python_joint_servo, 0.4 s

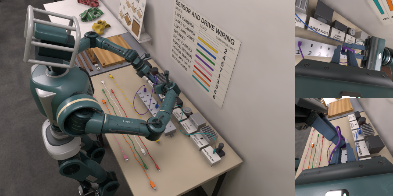R joints 69 24 -78 70 124 -51 -66, 546 40 185, -1 86 -50, 100 0 -1, 16. L joints 79 40 -86 106 62 -53 80, 540 60 205, 49 -43 -76, 0 -87 50, 19. Torso joints 438. Base. Camera -12 -936 1167, 33 64 -70, 89 -46 0
right.servo_j([1.206, 0.419, -1.358, 1.230, 2.161, -0.889, -1.155])
right.gripper.move(0.016)
left.servo_j([1.384, 0.702, -1.500, 1.850, 1.077, -0.923, 1.402])
left.gripper.move(0.019)
torso.move(0.438)
base.move(0.000, 0.000, 0.000)

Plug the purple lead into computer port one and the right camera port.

right.servo_j([1.206, 0.420, -1.357, 1.231, 2.161, -0.889, -1.156])
right.gripper.move(0.000)
left.servo_j([1.382, 0.702, -1.500, 1.849, 1.074, -0.921, 1.402])
left.gripper.move(0.000)
